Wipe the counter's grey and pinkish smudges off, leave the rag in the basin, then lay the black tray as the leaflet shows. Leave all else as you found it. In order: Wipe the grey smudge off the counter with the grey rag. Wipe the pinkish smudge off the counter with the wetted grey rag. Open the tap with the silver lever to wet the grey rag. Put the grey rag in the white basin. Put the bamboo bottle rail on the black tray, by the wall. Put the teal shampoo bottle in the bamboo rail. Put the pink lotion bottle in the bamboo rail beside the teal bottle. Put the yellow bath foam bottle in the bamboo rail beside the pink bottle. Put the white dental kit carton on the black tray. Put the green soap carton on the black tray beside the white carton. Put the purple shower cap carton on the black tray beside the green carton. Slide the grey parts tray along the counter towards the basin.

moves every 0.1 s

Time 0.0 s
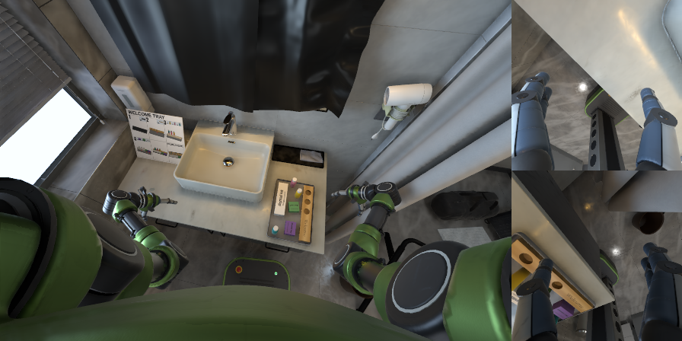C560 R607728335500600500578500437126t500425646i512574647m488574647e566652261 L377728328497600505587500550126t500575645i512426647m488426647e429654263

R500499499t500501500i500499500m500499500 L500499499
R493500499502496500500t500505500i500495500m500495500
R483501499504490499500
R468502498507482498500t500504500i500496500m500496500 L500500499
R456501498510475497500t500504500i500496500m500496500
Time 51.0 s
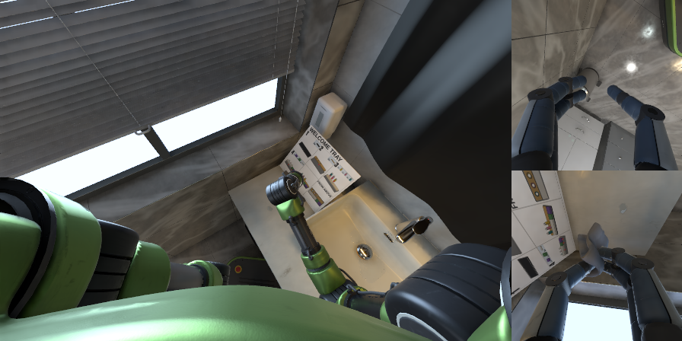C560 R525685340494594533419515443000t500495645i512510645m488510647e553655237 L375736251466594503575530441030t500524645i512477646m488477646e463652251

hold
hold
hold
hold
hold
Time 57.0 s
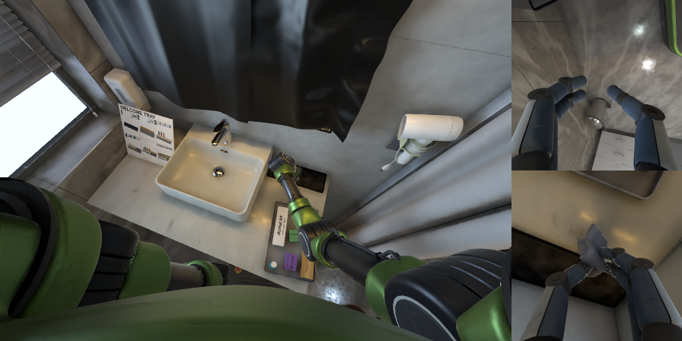C560 R537728362501600501402501482000t500495645i512510645m488510647e541647278 L375736251466594503575530441030t500524645i512477646m488477646e463652250

R501532498498502499500
R501525497500501500500
R500515498
hold
hold
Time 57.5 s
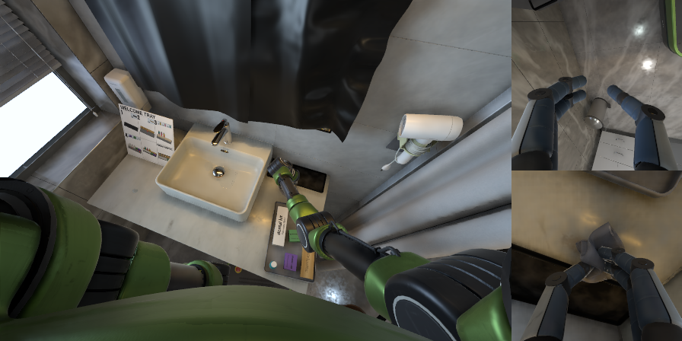C560 R537737362502600500401502483000t500495645i512510645m488510647e539645284 L375736251466594503575530441030t500524645i512477646m488477646e463652251

hold
R501501499
R508501497
R516501494
R528502489
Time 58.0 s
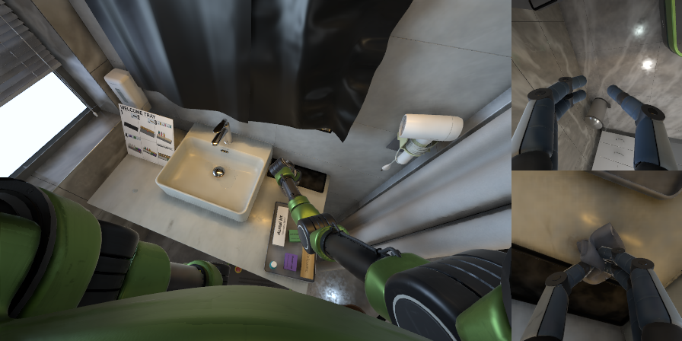C560 R540737361502600500401502483000t500495645i512510645m488510647e541645282 L375736251466594503575529441030t500524645i512477646m488477646e463652251

R537502485
R537502484
R530502486
R512502493
R495502500
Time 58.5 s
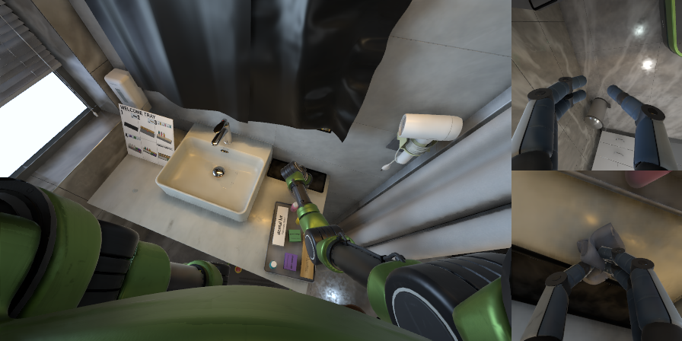C560 R551737358501600501401501483000t500495645i512510645m488510647e545649275 L375736252466594503575530441030t500524645i512477646m488477646e462652251

R477502507
R466502512
R464502512
R471502509
R488502502
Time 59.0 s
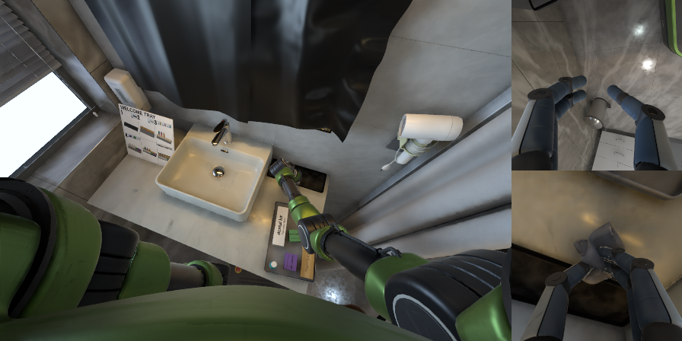C560 R539737362502600500401502483000t500495645i512510645m488510647e541645283 L375736251466594503575530441030t500524645i512477646m488477646e463652251

R506502496
R524502489
R536502485
R537502484
R530502486
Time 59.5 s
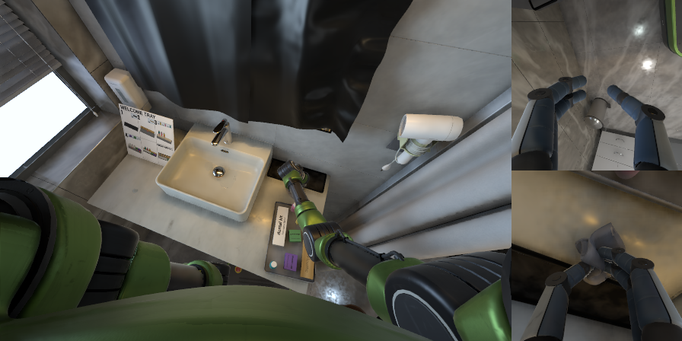C560 R549737358501600501401501483000t500495645i512510645m488510647e544648277 L375736251466594503575530441030t500524645i512477646m488477646e463652251

R512503493
R495503500
R477502507
R465502511
R464503512
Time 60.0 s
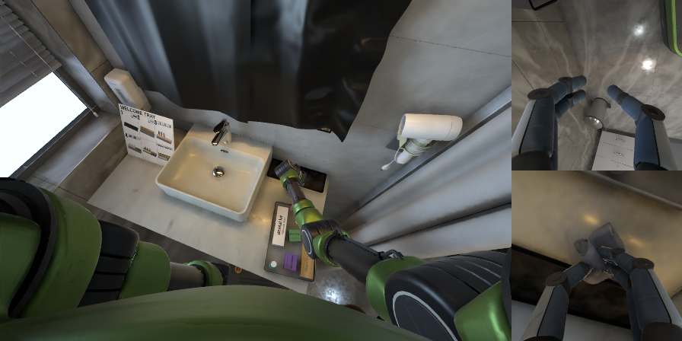C560 R544737361502600501401502483000t500495645i512510645m488510647e543647279 L375736252466594503575530441030t500524645i512477646m488477646e463652251

R470503509
R481503505
hold
hold
hold
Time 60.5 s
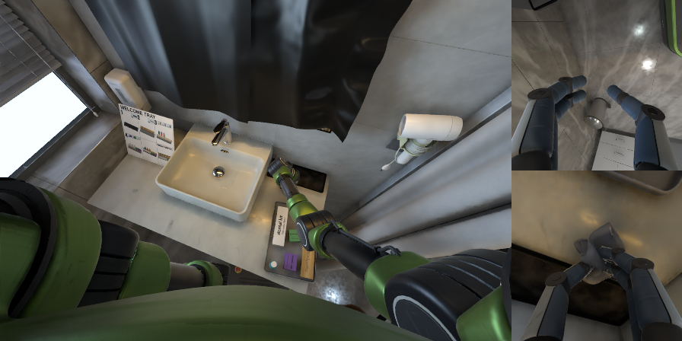C560 R537737363502600501401502483000t500495645i512510645m488510647e539644285 L375736252466594503575530441030t500524645i512477646m488477646e463652251

R500487499
R499473498500499500500
R497456498504494502500
R493446497509488503500
R485438497513482504500
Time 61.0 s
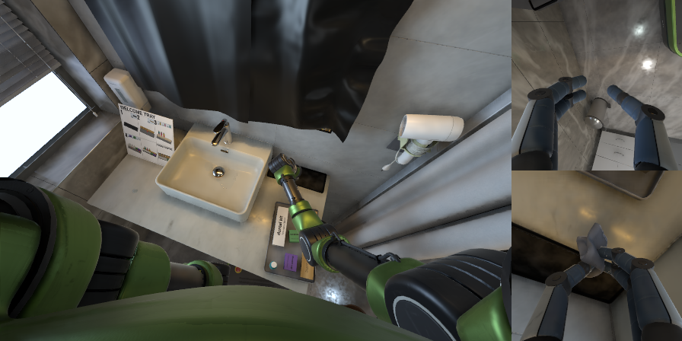C560 R536722362499600507403501475000t500495645i512510645m488510647e542649275 L375736251466594503575529441030t500524645i512477646m488477646e463652250

R475434498515478504500
R464436500515477503500
R456440500514477502500
R448447500513477501500
R441453499512476500500
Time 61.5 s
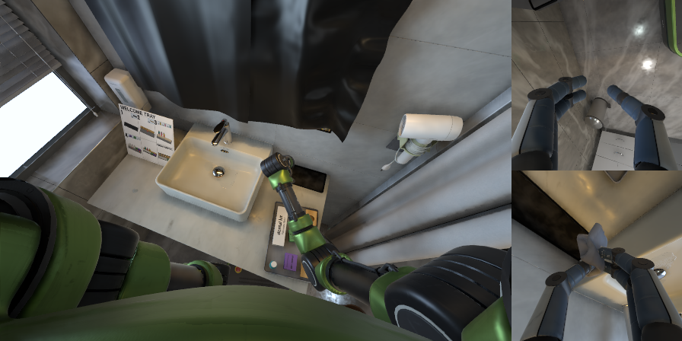C560 R518696363490596526417506445000t500495645i512510645m488510647e543653261 L375736251466594503575530441030t500524645i512477646m488477646e463652251

R435463498511476499500
R431473496510475498500
R428487495509475497500
R428500494507475497500
R430516493505475496500
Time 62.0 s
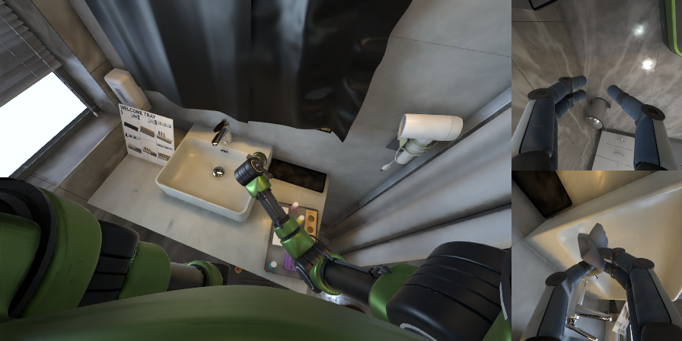C560 R487689362484593533443519420000t500495645i512510645m488509647e538652261 L375736251466594503575530441030t500524645i512477646m488477646e463652251

R434529492503475496500
R443542492501474495500
R455552492500475495500
R472555494499480497500
R487553496499486499500
